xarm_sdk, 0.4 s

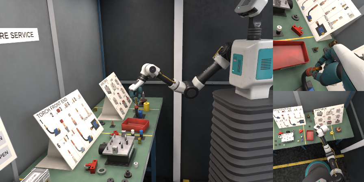R 579 -300 153, 0 0 -100, 96 30 0, 1, tips 14 35 124, 16 59 125, 7 44 71, -10 40 63, -21 39 56. Base. Camera 776 1044 600, -14 -95 -27, -99 16 -4
arm.set_servo_cartesian([579.5, -299.7, 153.3, -179.8, -0.2, 107.2])
arm.set_gripper_position(13)
arm.move_thumb(14.3, 34.9, 124.0)
arm.move_index(15.9, 59.0, 125.3)
arm.move_middle(6.7, 43.6, 71.1)
arm.move_ring(-9.9, 40.3, 62.9)
arm.move_little(-21.0, 39.4, 56.2)
base.move(0.0, 0.0, 0.0)

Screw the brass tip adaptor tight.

arm.set_servo_cartesian([580.0, -299.1, 152.5, -179.7, -0.1, 58.3])
arm.set_gripper_position(0)
arm.move_thumb(15.9, 47.1, 120.2)
arm.move_index(18.7, 44.9, 120.2)
arm.move_middle(6.7, 43.7, 65.9)
arm.move_ring(-9.9, 40.3, 59.0)
arm.move_little(-20.7, 40.1, 52.8)
base.move(0.0, -0.1, 0.0)
